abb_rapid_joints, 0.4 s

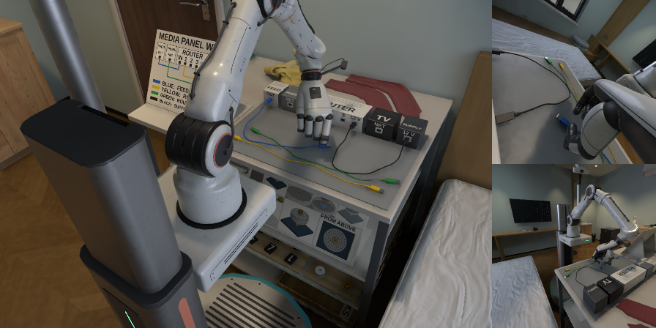R joints -5 45 90 -49 97 129, 551 -46 40, -4 -3 -100, -81 -59 4, 10, tips 24 44 154, 25 90 157, 9 61 105, -14 57 94, -30 56 85. Torso joints 545. Base. Camera -373 -469 797, 59 48 -65, 58 -81 -8
MoveAbsJ [-5.4,44.9,90.0,-48.7,96.9,129.1], vmax, fine, tool0;
g_MoveTo 10.2;
Set_thumb [24.1,44.0,154.4];
Set_index [24.7,89.7,156.5];
Set_middle [9.2,61.3,104.8];
Set_ring [-14.2,57.0,93.6];
Set_little [-30.4,55.8,84.8];
Set_torso [545.0];
Set_base [0.0,0.0,0.0];

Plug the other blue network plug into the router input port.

MoveAbsJ [-4.9,45.8,89.3,-47.9,97.0,130.0], vmax, fine, tool0;
g_MoveTo 10.3;
Set_thumb [24.3,43.7,154.8];
Set_index [24.4,89.2,156.3];
Set_middle [9.2,61.5,105.0];
Set_ring [-14.2,57.1,93.5];
Set_little [-30.1,55.8,84.9];
Set_base [0.0,-0.1,0.0];
